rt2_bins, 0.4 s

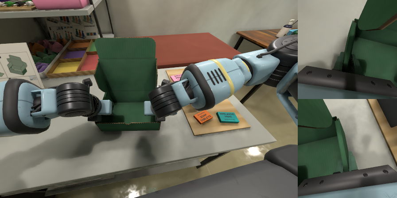R 480 -116 24, 46 -9 -89, -20 -98 0, 9. L 523 104 33, 44 -10 -89, -20 -98 1, 22. Base. Head -13 48. Camera 216 -18 424, 65 -15 -75, -22 -98 0

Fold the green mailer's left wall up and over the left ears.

0 128 128 128 128 128 128 240 129 131 127 127 121 129 255 128 128 128 128 128
